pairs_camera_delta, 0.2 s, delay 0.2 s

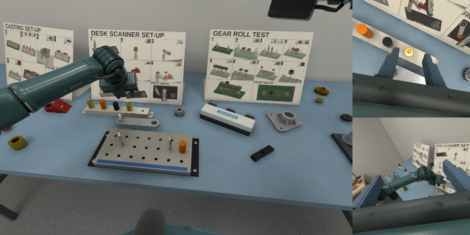R 44 -174 201, -79 -36 50, 61 -34 71, 110. L -190 -86 645, -7 28 96, 99 -9 10, 44. Base. Camera 479, 0 -74 -67

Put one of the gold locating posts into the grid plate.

R: position x=+0 y=+0 z=+0 | L: position x=-2 y=+9 z=+12 rotation rx=+0.5 ry=+0.4 rz=+0.3 | base forward=+0 left=+0 turn_left=+0.0
